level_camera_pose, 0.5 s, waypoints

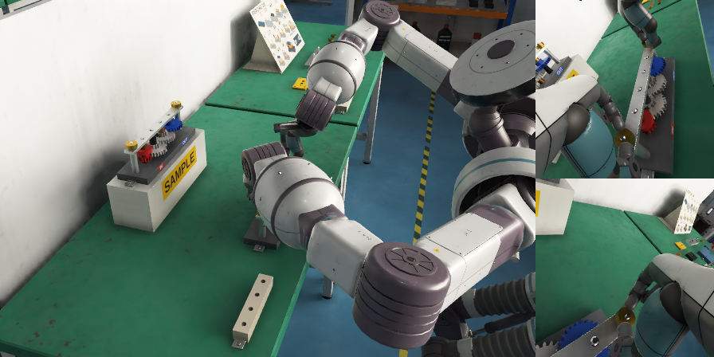R 69 781 1288, -1 100 3, -26 -3 97, 11, tips 24 36 133, 26 79 135, 9 56 78. L -17 779 1041, -1 100 3, 26 3 -97, 11, tips 27 -36 133, 26 -79 136, 9 -56 78. Base. Camera 877, 0 55 84, 100 0 0
R517695572499600503474497597011t500500500i500500500m500500500 L496695510499600503526503403011t500500500i500500500m500500500 B500500500

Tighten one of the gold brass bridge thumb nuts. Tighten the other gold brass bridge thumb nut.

R517695572499600503467497594013t500499500i500501500 L496695510499600503525503403000t498484493i503518491
